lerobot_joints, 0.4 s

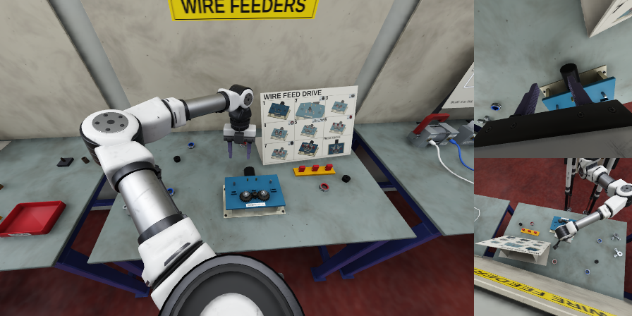R joints -42 105 98 96 68 88 -42, 731 -48 105, -18 2 -98, -15 -99 1, 57. Torso joints 608. Base. Head -4 47. Camera 250 -5 600, 68 -5 -73, -7 -100 0
{"j1.pos": -41.8, "j2.pos": 105.0, "j3.pos": 98.5, "j4.pos": 95.7, "j5.pos": 68.2, "j6.pos": 87.7, "j7.pos": -42.4, "grip.pos": 52, "t1.pos": 608.1, "forward.pos": 0.0, "left.pos": 0.0, "turn_left.pos": 0.0, "pan.pos": -3.9, "tilt.pos": 46.7}

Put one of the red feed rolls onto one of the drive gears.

{"j1.pos": -29.6, "j2.pos": 98.6, "j3.pos": 103.6, "j4.pos": 61.2, "j5.pos": 60.6, "j6.pos": 89.4, "j7.pos": -64.8, "grip.pos": 52, "t1.pos": 608.2, "forward.pos": 0.0, "left.pos": 0.0, "turn_left.pos": 0.0, "pan.pos": -3.9, "tilt.pos": 46.7}
